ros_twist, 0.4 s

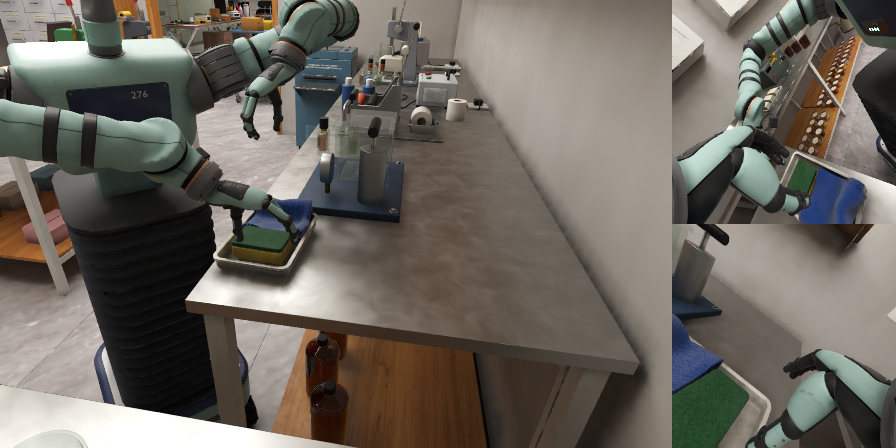R 541 105 78, 5 29 -95, 74 63 23, 81, tips 13 -10 103, 18 88 105, 3 90 106. L 390 187 202, 0 0 -100, -29 96 0, 47, tips 13 -10 105, 18 -69 105, 3 -69 105. Camera 1082 -151 427, -71 52 -48, 58 82 3

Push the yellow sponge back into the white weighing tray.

right_twist: {linear: {x: 0.002, y: -0.033, z: 0.121}, angular: {x: 0.00, y: 0.00, z: 0.00}}
right_gripper: {position: 0.081}
right_thumb: {thumb_x: 0.000, thumb_y: 0.000, thumb_z: 0.000}
right_index: {index_x: 0.000, index_y: 0.000, index_z: 0.000}
right_middle: {middle_x: 0.000, middle_y: 0.000, middle_z: 0.000}
left_twist: {linear: {x: -0.008, y: 0.010, z: 0.025}, angular: {x: 0.00, y: 0.00, z: 0.00}}
left_gripper: {position: 0.081}
left_thumb: {thumb_x: 0.000, thumb_y: 0.046, thumb_z: -0.004}
left_index: {index_x: 0.000, index_y: -0.038, index_z: 0.001}
left_middle: {middle_x: 0.000, middle_y: -0.047, middle_z: 0.000}
